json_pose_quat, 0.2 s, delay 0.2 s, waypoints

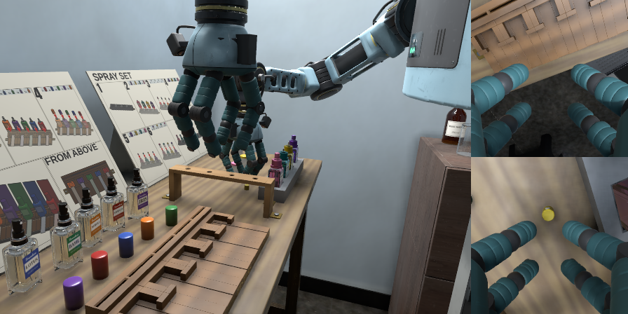R 423 -164 48, 0 0 -100, -82 57 0, 19, tips 19 -18 131, 19 18 131, -19 18 131, -19 -17 131. L 421 196 206, 0 0 -100, -57 -82 0, 32, tips 19 24 131, 19 -24 131, -19 -24 131, -19 24 131. Base. Camera 349 612 301, 11 -96 -27, -99 -13 4
{"right": {"position": [0.423, -0.164, 0.048], "rotation": [0.001, 0.461, -0.887, 0.001], "gripper": 0.019, "thumb": [0.019, -0.018, 0.131], "index": [0.019, 0.018, 0.131], "middle": [-0.019, 0.018, 0.131], "ring": [-0.019, -0.017, 0.131]}, "left": {"position": [0.421, 0.196, 0.206], "rotation": [0.000, 0.954, -0.301, 0.001], "gripper": 0.032, "thumb": [0.019, 0.024, 0.131], "index": [0.019, -0.024, 0.131], "middle": [-0.019, -0.024, 0.131], "ring": [-0.019, 0.024, 0.131]}, "base": [0.000, 0.000, 0.000]}

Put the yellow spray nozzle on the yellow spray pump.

{"right": {"position": [0.423, -0.164, 0.038], "rotation": [0.001, 0.458, -0.889, -0.001], "gripper": 0.006, "thumb": [0.019, -0.014, 0.129], "index": [0.019, 0.011, 0.129], "middle": [-0.019, 0.011, 0.129], "ring": [-0.019, -0.011, 0.129]}, "left": {"rotation": [0.000, 0.953, -0.303, 0.001], "middle": [-0.019, -0.023, 0.131]}}
